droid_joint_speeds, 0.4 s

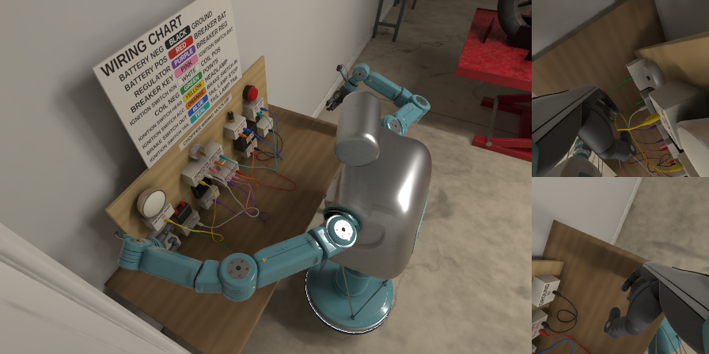R joints 144 116 -115 113 -80 85 -71, 393 -458 967, 44 80 -41, 9 -49 -87, 23, tips 17 21 107, 17 74 108, 7 43 74. L joints 123 60 -111 51 -46 94 -83, 567 428 1042, 23 -92 -32, 13 -30 95, 23, tips 16 -21 107, 16 -74 108, 6 -43 74. Torso joints 227. Base. Camera 15 678 1927, 35 -52 -78, -87 -49 -6

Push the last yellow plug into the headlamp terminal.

[0.00, 0.00, 0.00, 0.00, 0.00, 0.00, 0.00, 0.36, 0.004, -0.057, 0.039, -0.001, 0.053, 0.036, 0.000, 0.000, 0.000, 0.32, 0.58, 0.08, 0.92, -0.33, 0.01, 0.13, 0.36, 0.003, 0.056, 0.038, -0.001, -0.049, 0.037, 0.000, 0.001, 0.003, 0.000, 0.000, 0.000, 0.000]
